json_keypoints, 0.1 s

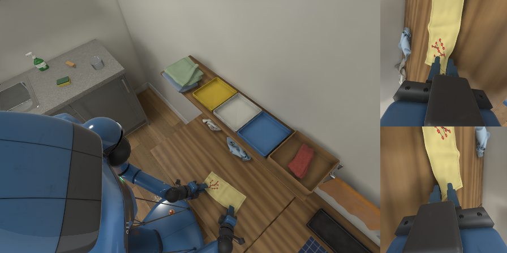R 435 -87 29, 53 56 -64, 62 27 74, 20. L 363 80 29, 77 -1 -64, -61 -27 -74, 20. Base. Camera 260 -185 1138, 15 52 -84, 91 -41 -9
{"right": {"points": [371.6, -153.8, 105.9, 422.6, -92.5, 14.0, 447.5, -81.7, 43.8]}, "left": {"points": [269.9, 81.3, 105.1, 350.4, 75.0, 14.1, 374.7, 85.6, 43.5]}, "base": [0.0, 0.0, 0.000]}

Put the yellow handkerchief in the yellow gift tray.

{"right": {"points": [368.2, -154.9, 105.6, 419.3, -93.5, 13.8, 444.0, -82.8, 43.5]}, "left": {"points": [267.5, 79.8, 104.8, 348.0, 73.7, 13.9, 372.2, 84.2, 43.2]}}
